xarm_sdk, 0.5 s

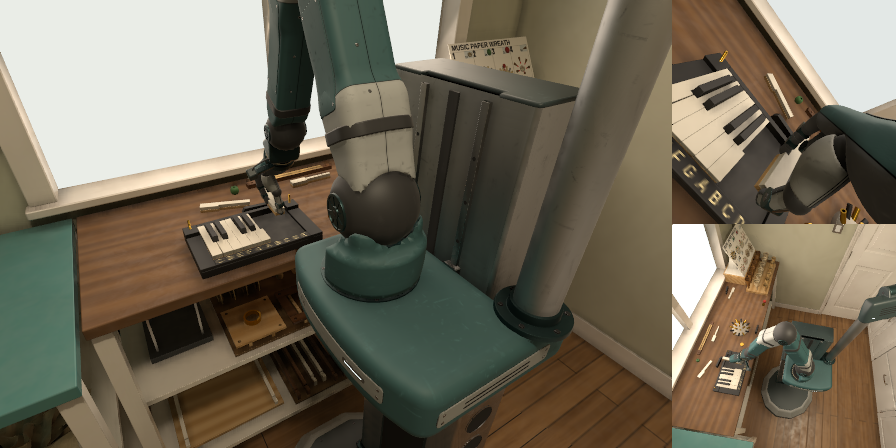R 38 -427 115, -12 2 -99, 9 -99 -3, 32, tips 15 14 124, 15 77 125, 6 45 63. Base. Camera 323 351 574, -43 -73 -54, -86 51 0
arm.set_servo_cartesian([37.6, -426.9, 115.0, -178.0, 6.9, 5.6])
arm.set_gripper_position(280)
arm.move_thumb(15.1, 14.1, 124.3)
arm.move_index(15.4, 76.7, 125.2)
arm.move_middle(6.3, 44.7, 62.9)
base.move(0.0, 0.0, 0.0)

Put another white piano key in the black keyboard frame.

arm.set_servo_cartesian([38.4, -424.5, 81.0, -178.8, 9.0, 8.5])
arm.set_gripper_position(145)
arm.move_thumb(15.7, 26.5, 123.1)
arm.move_index(16.5, 64.3, 123.4)
arm.move_middle(6.3, 44.7, 62.8)
